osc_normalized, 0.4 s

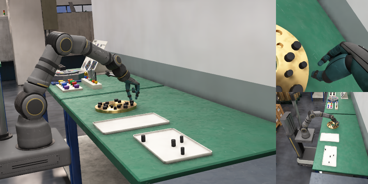R 560 201 59, 0 0 -100, 98 18 0, 9, tips 13 25 105, 13 55 106, 6 38 53. Base. Camera -62 -1412 441, 37 91 -20, 92 -38 -5

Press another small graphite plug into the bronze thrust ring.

[0.031, -0.569, 0.074, 0.006, 0.008, -0.157, 0.63, 0.000, 0.000, 0.000, 0.000, -0.007, 0.001, -0.006, -0.018, 0.033, 0.000, 0.000, 0.000]
